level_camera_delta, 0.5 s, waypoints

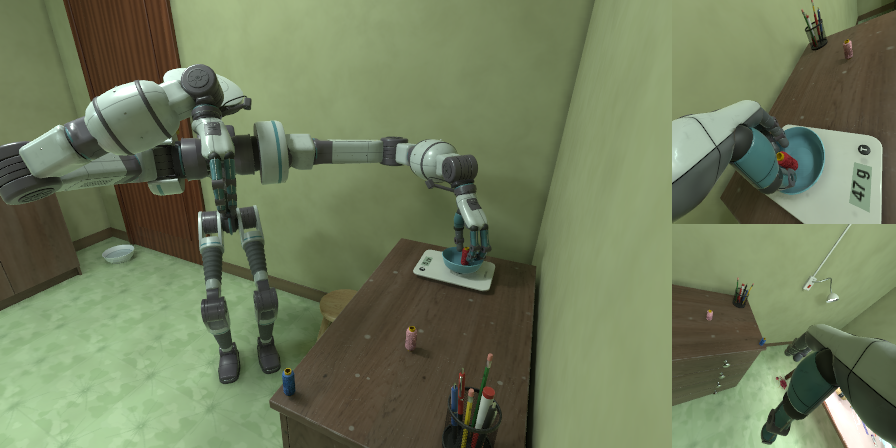R -258 283 808, 0 100 0, 29 0 -96, 119, tips 21 -14 152, 30 130 154, 6 130 155. L 386 533 970, 0 100 0, -29 0 96, 40, tips 21 -27 153, 30 -88 154, 6 -88 155. Camera 610, 0 41 91, 100 1 0

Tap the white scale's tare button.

R500500500 L482442499500500500501t500500500i500500500m500500500
